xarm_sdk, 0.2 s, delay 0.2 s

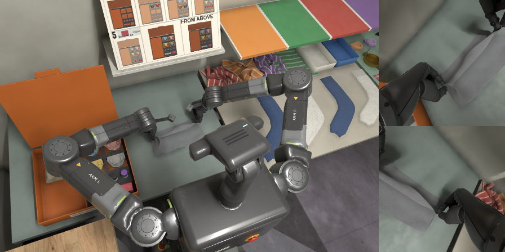R 464 -118 854, -31 0 -95, 94 14 -30, 0, tips 10 43 124, 18 50 125, 6 45 62, -10 43 56, -22 42 51. L 445 103 850, -30 0 -95, -94 18 30, 0, tips 16 -39 122, 17 -54 124, 7 -45 63, -10 -43 56, -22 -42 51. Base. Camera -114 215 1901, 46 -23 -86, -34 -94 7
right.set_servo_cartesian([463.9, -118.4, 854.5, -162.2, -2.3, 97.5])
right.set_gripper_position(0)
right.move_thumb(10.5, 42.6, 124.1)
right.move_index(18.2, 49.8, 125.2)
right.move_middle(6.2, 45.3, 62.5)
right.move_ring(-10.0, 43.3, 55.6)
right.move_little(-22.0, 42.1, 51.0)
left.set_servo_cartesian([445.3, 103.4, 850.4, 162.5, -3.1, -100.0])
left.set_gripper_position(0)
left.move_thumb(15.7, -39.0, 122.4)
left.move_index(16.9, -53.6, 123.9)
left.move_middle(6.6, -44.7, 63.2)
left.move_ring(-9.8, -42.7, 55.6)
left.move_little(-21.8, -42.2, 50.8)
base.move(0.0, 0.0, 0.0)

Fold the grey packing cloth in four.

right.set_servo_cartesian([475.3, -118.2, 843.6, -161.4, -2.2, 97.5])
right.move_thumb(16.7, 54.8, 119.6)
right.move_index(19.2, 38.1, 120.3)
right.move_middle(6.2, 45.0, 62.7)
right.move_ring(-10.0, 43.2, 55.5)
right.move_little(-21.4, 41.3, 51.6)
left.set_servo_cartesian([454.1, 103.7, 842.7, 161.8, -3.4, -99.9])
left.move_thumb(16.3, -44.6, 120.6)
left.move_index(17.6, -47.9, 121.5)
left.move_middle(6.5, -44.7, 63.1)
left.move_ring(-9.7, -42.1, 56.2)
left.move_little(-21.2, -41.4, 51.5)
base.move(0.1, 0.0, 0.0)
